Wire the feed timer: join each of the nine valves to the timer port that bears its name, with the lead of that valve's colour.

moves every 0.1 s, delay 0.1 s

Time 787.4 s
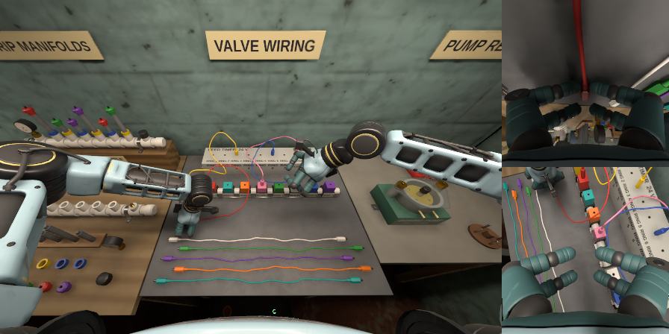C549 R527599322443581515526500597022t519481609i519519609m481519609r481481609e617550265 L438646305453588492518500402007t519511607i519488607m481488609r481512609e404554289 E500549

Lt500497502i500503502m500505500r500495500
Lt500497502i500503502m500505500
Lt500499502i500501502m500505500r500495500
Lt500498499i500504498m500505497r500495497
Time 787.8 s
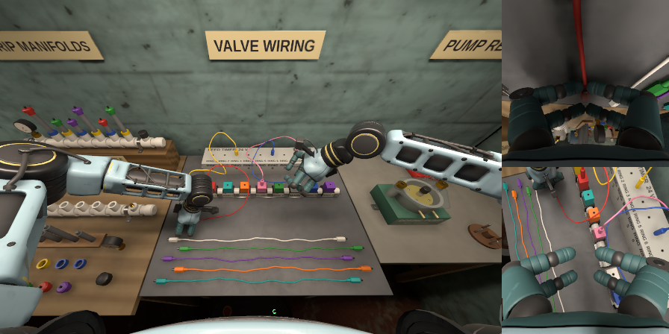C549 R527599322443581515526500597022t519481609i519519609m481519609r481481609e617549265 L438646306453588492518500402002t519509608i519490608m481493609r481507609e404554289 E500549

Lt500491493i500514489m500514487r500485487
Lt500485487i500522479m500521476r500479476
Lt500485486i500522477m500522473r500478474
Lt500486488i500521479m500521476r500480477
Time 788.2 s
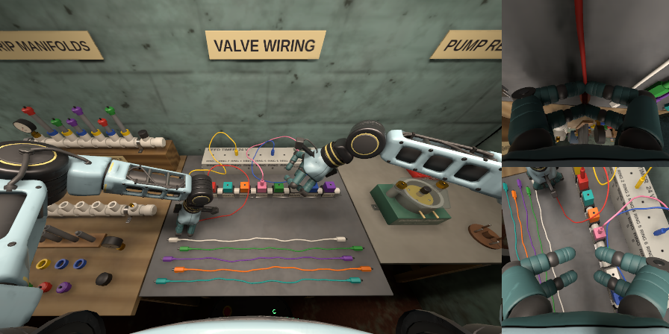C549 R527599321443581515526500597022t519481609i519519609m481519609r481481609e617549265 L438646305453588492518500402000t519507606i519493606m481496607r481504607e404554288 E500549

Lm500521476r500480477
Lt500486487i500521478r500479476
hold
hold
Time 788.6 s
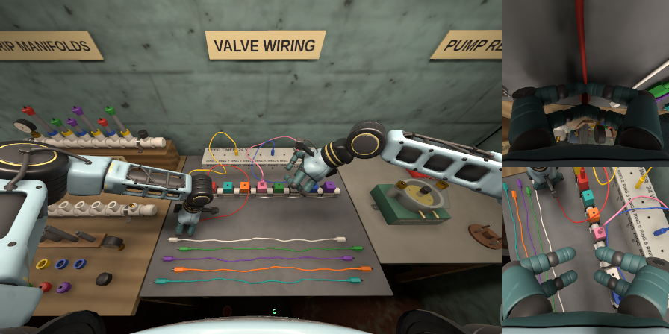C549 R527599321443581515526500597022t519481609i519519609m481519609r481481609e617549264 L438646305453588492518500402000t519507606i519493606m481496607r481504607e404554288 E500549

Rt500499500i500501500m500501500r500499500
R498499499500499502500t500491503i500509503m500508503r500491503 L499499499
R495498500500499503500 L499495499
R492497500501498506500i500507502 L500486499500500500500
R488496500501497508500 L501477499500501499500t500486488i500520479m500520477r500480478
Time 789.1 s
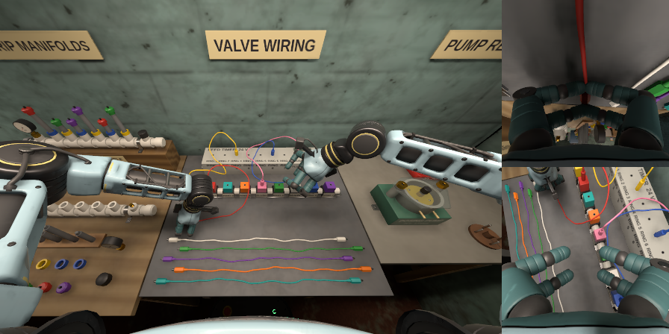C549 R526598321440579515525501597037t519473612i519526612m481526611r481474612e617550264 L438645305453588491518500402000t519507606i519493607m481496607r481504607e404553288 E500549

R485495499501497511500 L502469500500501496500t500488490i500518483m500518482r500482482
R483494500502496514500m500501500 L504466501499502493500t500489492i500516486m500516485r500484485
R481493500502496515500 L507466504499503488500t500488491i500517484m500517483r500483484
R479492501502495516500 L509468506498505483500t500487488i500519480m500519479r500481480
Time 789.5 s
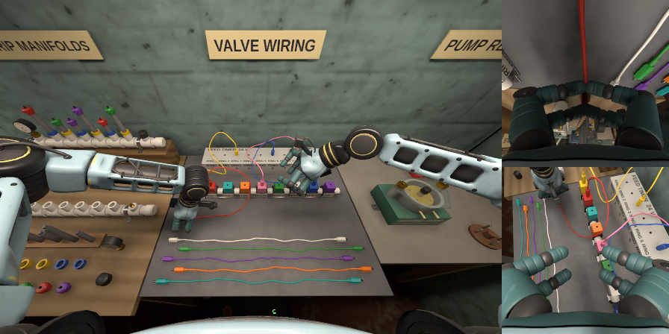C549 R521596322430570513520502598039t519472612i519527612m481527612r481472612e617552265 L439635306459591492516498401000t519507607i519493607m481495607r481505607e399548285 E500549

R479492501502495516500 L511471508498506479500t500485486i500521477m500521476r500479477e476487479
R478492501502495517500 L512473509497507477500t500485485i500522475m500522475r500478475
R478493500502495517500 L513474509497507476500
R478493501502496517500 L514475509497506476500
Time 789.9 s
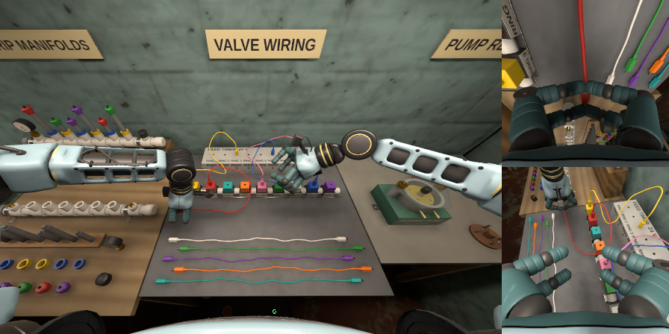C549 R513593322418556510514504599039t519472612i519527612m481527612r481472612e616556266 L444625309481598491507493401000t519507607i519493607m481496607r481504607e392545278 E500549

R479493501502496517500 L514476509498506476500
R478493501502495517500 L513476509498506476500
R479493501502495517500e490518509 L513476509498507475500
R478493500502495517500 L513476509497507475500
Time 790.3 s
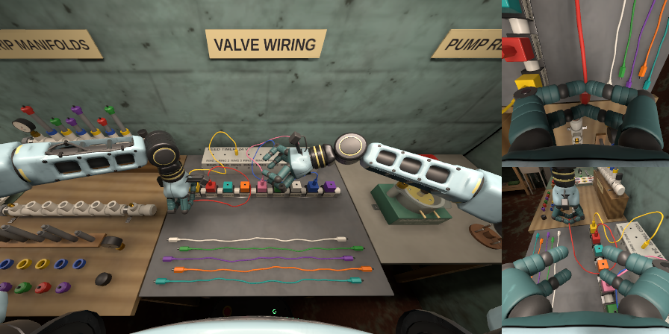C549 R506591323408540506508504600039t519472612i519527612m481527612r481472612e614562269 L449617312507599489498489401000t519507607i519493607m481496607r481504607e386545272 E500549

R478493501502495517500 L513476509497507475500
R478493501502495517500 L514476510498507476500t500485486i500521477m500521477r500479477
R478493501502495517500e482535507 L514476510498506476500m500521476
R478493500502496516500e480539505 L514477510498506476500t500485485i500522475m500522475r500479476
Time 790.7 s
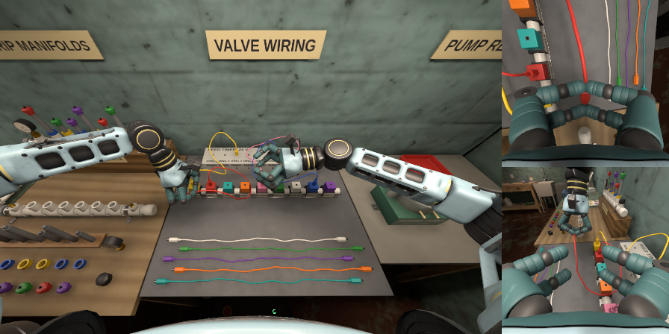C549 R499589323402522501501503600039t519472612i519527612m481527612r481472612e609570272 L454610315532593485487488402000t519507607i519493607m481496607r481504607e384547269 E500549

R478493500501496516500e477540504 L514477509497506475500
R478493500501496515500e476537503 L514477509497507475500
R478494500501497512500e474534503 L514477509498507475500
R477496500501498510500e474530503 L514477510498507475500
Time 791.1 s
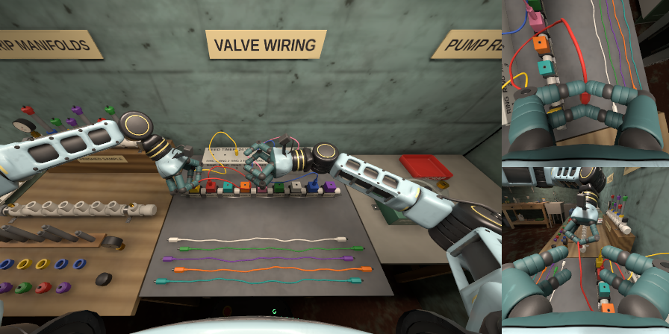C549 R492586323400506496496501600039t519472612i519527612m481527612r481472612e602582273 L459603318555581479477490403000t519507607i519493607m481496607r481504607e384549268 E500549

R477497500501499507500e476525504 L514477510498506475500
R478498499e478518505 L514477509497506476500
R480499499e483511506 L514478509498506477500
R483499499500500501500e486505507 L514479508498506478500t500485486i500521477m500521477r500479477
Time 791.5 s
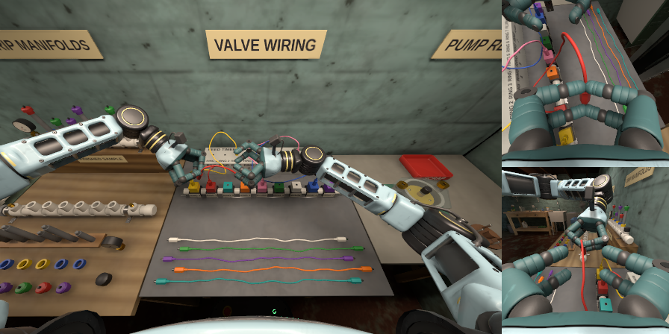C549 R484585324400500495495500600039t519472612i519527612m481527612r481472612e595588274 L464595321572563472468495406000t519507607i519493607m481496607r481504607e385552271 E500549

R487500499 L511484506498505482500m500521476
R490499499 L509488504499503486500t500487488i500519480m500519480r500481481
L505493502t500489491i500517484m500517484r500483485
L503496500500501496500
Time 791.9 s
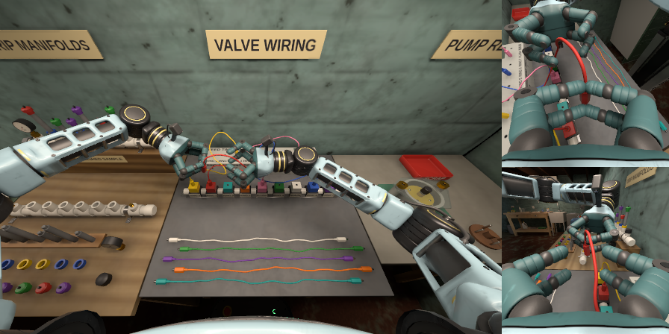C549 R480585324400500495495500600039t519472612i519527612m481527612r481472612e593589275 L467590323581549468463500407000t519507607i519493608m481496607r481505607e387555273 E500549

Lr500483484
L501499499500500499500
hold
hold
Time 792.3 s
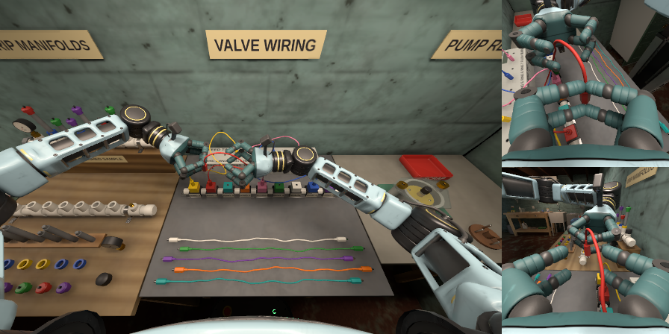C549 R480585324400500495495500600039t519472612i519527612m481527612r481472612e592589276 L467590323581548467463500407000t519507607i519493608m481495608r481505607e388555273 E500549

hold
hold
L502500498
hold
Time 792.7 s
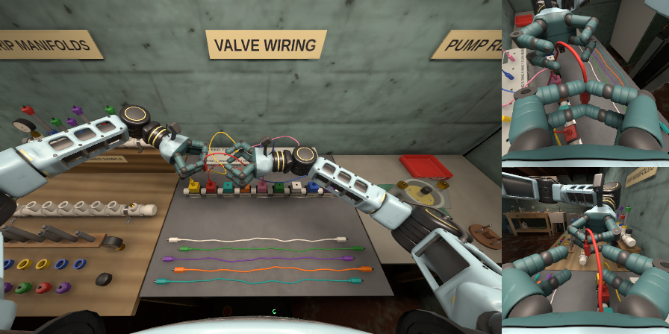C549 R480585324400500495495500600039t519472612i519527612m481527612r481472612e593589276 L467590323582548467463500407000t519507607i519493608m481495608r481505607e388555273 E500549

hold
hold
R501499498
hold
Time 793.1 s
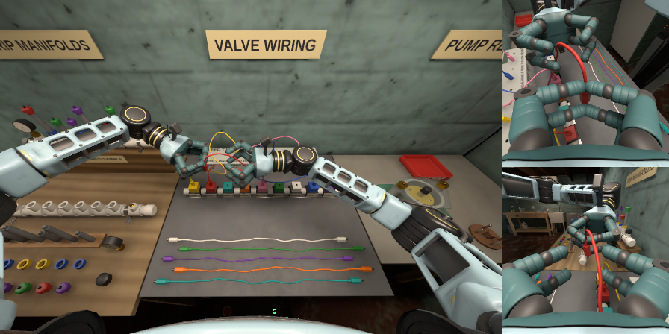C549 R480585324400500495495500600039t519472612i519527612m481527612r481472612e593589275 L467590323582548467463500407000t519507607i519493608m481495608r481505607e388555273 E500549

hold
R495504499502500503500t500506497i500494497m500494497r500505497
R487510500503499505500t500503499i500496499m500496499r500504499
R476518500505499509500t500510495i500485492m500485492r500515492
R468523501507499511500t500502499i500498499m500498499r500502499 L500499499
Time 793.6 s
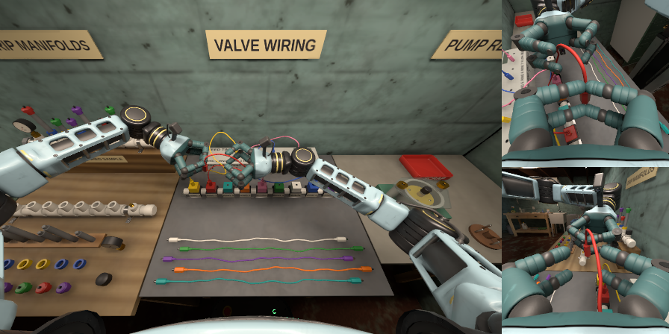C549 R478587324400497494494498600031t519476610i519524610m481524610r481476610e588593275 L467590323582548467463500407000t519507607i519493608m481495608r481505607e387555273 E500549

R465523500506500511500t500504499i500497499m500497499r500503499
R466519499505500509500t500507497i500492496m500492496r500509496
R471513499t500501500i500500501m500500501r500500501
R477508498r500499501
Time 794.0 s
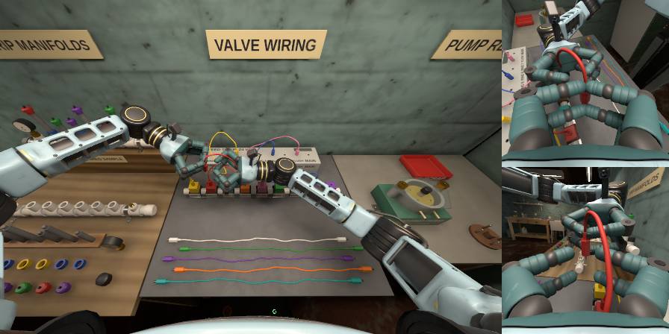C549 R467594324401485492494491599016t519483608i519516607m481516607r481484607e575601274 L467590323582548467463500407000t519507607i519493608m481495608r481505607e388555273 E500549

R484505498t500497502
R489502498
hold
hold
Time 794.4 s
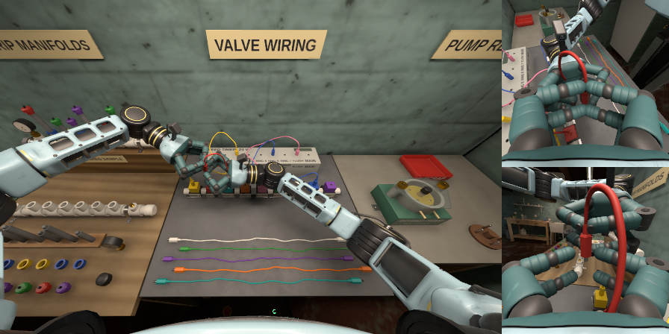C549 R462595324402484493494490599021t519481609i519518608m481519609r481481609e571601274 L467590323582548467463500407000t519507607i519493608m481495607r481505607e388555273 E500549

Lt500487488i500519480m500519480r500481480
Lt500486486i500520477m500521477r500480477
Ri500502502 Lt500484484i500522474m500522474r500478474
hold
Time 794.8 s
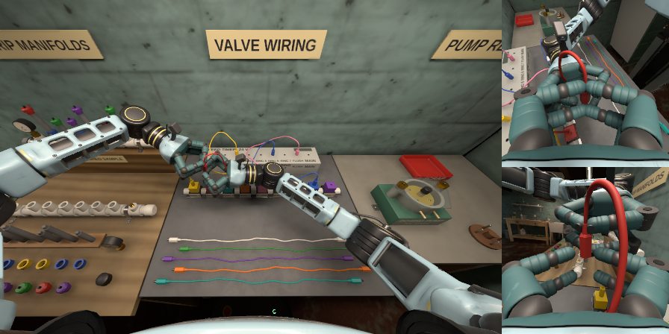C549 R461596324401484493494490599021t519481609i519518608m481519609r481481609e571602274 L467590323582548468463500407000t519507607i519493608m481496607r481505607e388555273 E500549

Lr500478475
R500499499
R499499499i500503503
R498499499
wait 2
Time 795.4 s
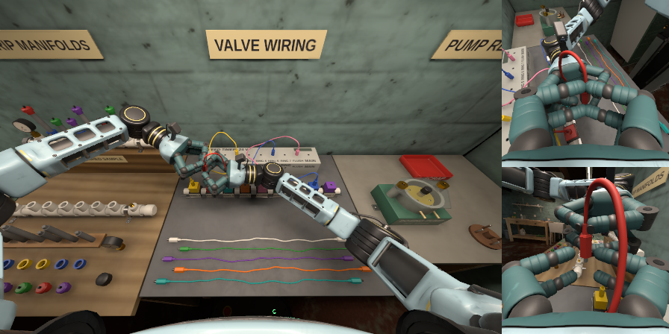C549 R461596324401484493495490599021t519481609i519518608m481519609r481481609e570602274 L467590323582548468463500407000t519507607i519493608m481496607r481505607e387555273 E500549

hold
Ri500504504
R498499499
R498498499500500501500i500505504
R497498499 L503499498500501500500
hold
Ri500506505
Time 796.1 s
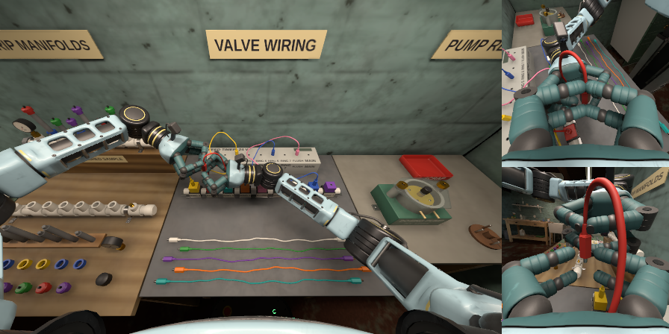C549 R461595324402483493495490599021t519481609i519517608m481519609r481481609e570602274 L467590323582548468463500407000t519507607i519493608m481496607r481505607e387555273 E500549

hold
R499499498i500507505
Ri500507506
hold
Rt500505500i500498503m500495500r500505500
Ri500496501
Rt500505500i500496501m500495500r500505500
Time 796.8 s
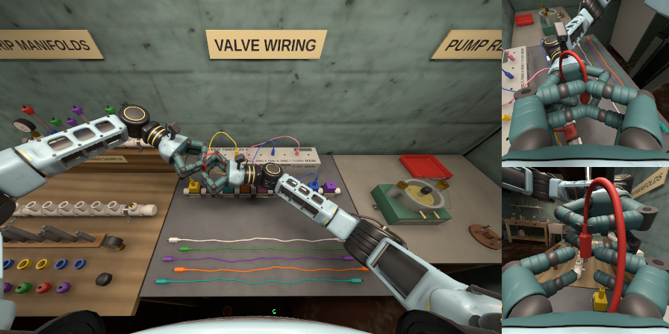C549 R461595324402483494495490599017t519483609i519516608m481517609r481483609e570602274 L467590323581548467463500407000t519507607i519493608m481496607r481505607e387555273 E500549

Rt500505500i500496501m500495500r500505500
Rt500500499i500497502m500495500r500505500
Rt500499500i500502502m500495500r500505500
Rm500495500r500505500
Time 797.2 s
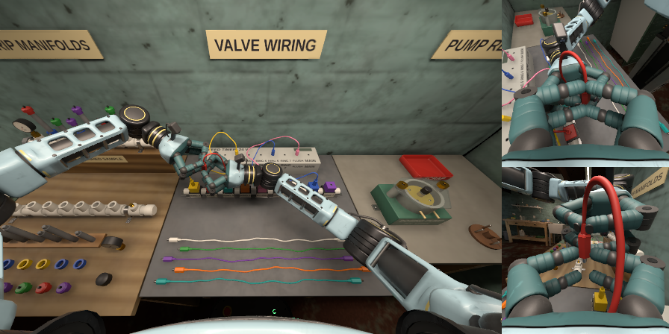C549 R460595324402483494495490599010t519486609i519512607m481511609r481489609e570602274 L467590323581548467463500407000t519507607i519493608m481496607r481505607e388555273 E500549

Rm500495500r500505500
Rm500495500r500505500 L503500499
Rm500495500r500505500
Rm500495500r500505500
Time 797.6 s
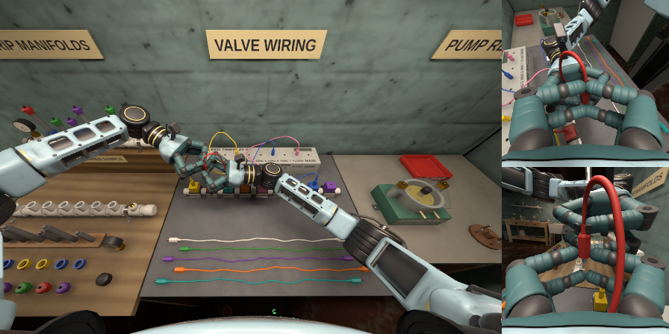C549 R460595324402483493495491599012t519485609i519513607m481506610r481494610e570602274 L467590323581548467463500407000t519507607i519493608m481496607r481505607e388555273 E500549

Rm500494499r500506499
Rt500504498i500497500m500494495r500506495
Rt500511492i500486491m500484484r500516484
Rt500517485i500479481m500477471r500523471
Rt500517483i500477477m500476468r500524468
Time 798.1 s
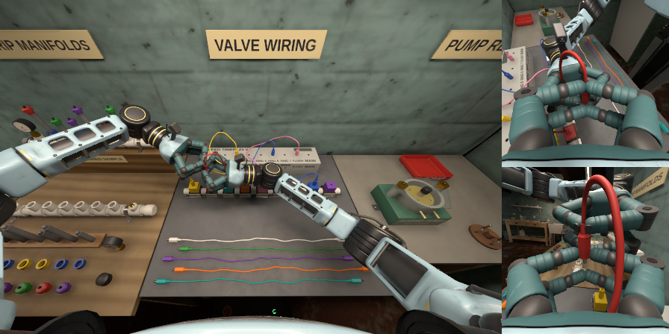C549 R460595324402483494495491599007t519488607i519511606m481505609r481495609e569602274 L467590323581548467463500407000t519506607i519493608m481496607r481505607e388555273 E500549

Rt500516485i500478478m500476470r500524470
Rt500515486i500478479
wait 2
Lt500487487i500520477m500519479r500480478
Lt500496494i500510489m500508491r500491490
Lt500508501i500494499m500491501r500507500
Lt500513502i500488501m500485502r500514501
Lt500514503i500487502m500485503r500512502
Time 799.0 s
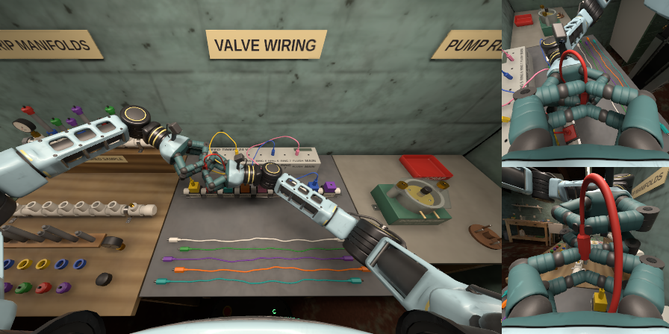C549 R460595325402483493495490599006t519489606i519511605m481504609r481496609e569602274 L467590323581548467463500407002t518509606i519491607m481496605r481508607e388555273 E500549

Lt500508502i500488502m500484505
Lt500502501i500494501m500483506
Li500499500m500482506
Li500502500m500480507
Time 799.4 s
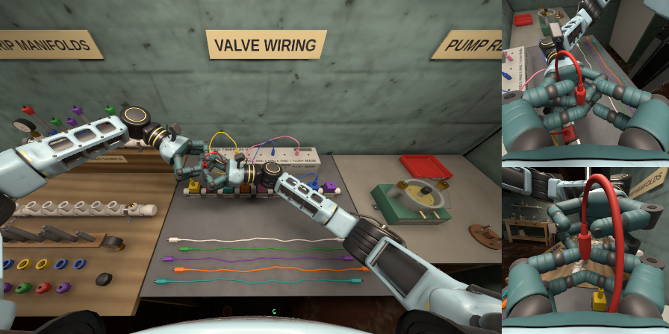C549 R460595325402483494495491599006t519489606i519511606m481504609r481496609e569602275 L467590322581548467463499407025t519520609i519479609m481491604r481518609e387555273 E500549

Lm500479507
Lm500478508
Lm500476508
Lm500475508
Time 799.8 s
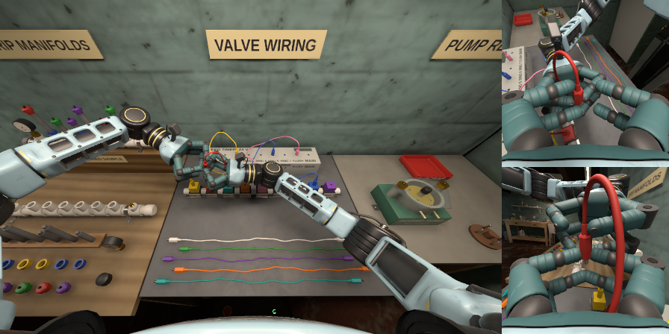C549 R461595325402483494495491599006t519490606i519512606m481504609r481496609e569602275 L467590322581548467463499407023t519519609i519480609m481488604r481519609e387555273 E500549

Lm500474508
Lm500473509
Li500502500m500472509
Lm500471509
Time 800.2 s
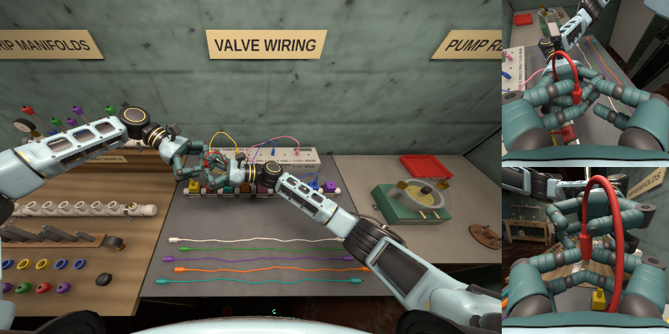C549 R461595326402483494495491599006t519491605i519513606m481504609r481496609e569602275 L467590322581548467463499407023t519519609i519480609m481486605r481519609e387555272 E500549

Rt500513489i500476477 L503499503m500470509
Lm500468509
Li500503499m500467509
Lm500466509
